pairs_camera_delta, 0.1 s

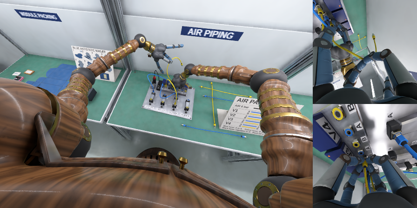R 158 -162 1015, -29 30 91, -95 4 -32, 14, tips 0 -15 177, 15 3 177, 1 18 178, -18 -1 177. L 119 -351 856, 80 23 56, -22 -75 62, 0, tips 0 8 163, 116 0 177, -2 -9 164, -129 0 171. Base. Camera 871, 0 -50 -86

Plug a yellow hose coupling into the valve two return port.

R: position x=+0 y=+0 z=+1 grip=+5 thumb thumb_x=+0 thumb_y=-2 thumb_z=+0 index index_x=+2 index_y=+0 index_z=-1 middle middle_x=+0 middle_y=+3 middle_z=+0 ring ring_x=-3 ring_y=+0 ring_z=+0 | L: position x=+0 y=+0 z=+0 rotation rx=+0.1 ry=+0.0 rz=+0.0 thumb thumb_x=+0 thumb_y=-18 thumb_z=-17 index index_x=+1 index_y=+0 index_z=+0 middle middle_x=+1 middle_y=+28 middle_z=-27 ring ring_x=+0 ring_y=+0 ring_z=+0 | base forward=+0 left=+0 turn_left=+0.0
